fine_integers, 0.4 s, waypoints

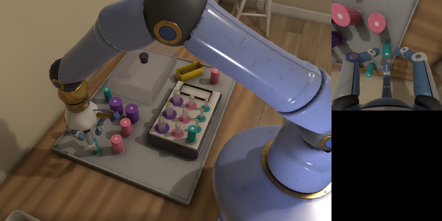R 579 143 91, 0 0 -100, 13 99 0, 38, tips 0 -27 147, 23 13 146, -23 14 147. Base. Camera 144 424 780, 34 -54 -77, -85 -52 -1
57950,14259,9100,2009,31340,8,3781,0,-2692,14654,2311,1311,14616,-2347,1378,14663,0,0,0

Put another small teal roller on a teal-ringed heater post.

57878,14331,7073,2016,31328,17,3802,0,-2751,14654,2323,1310,14610,-2350,1392,14658,16,5,0
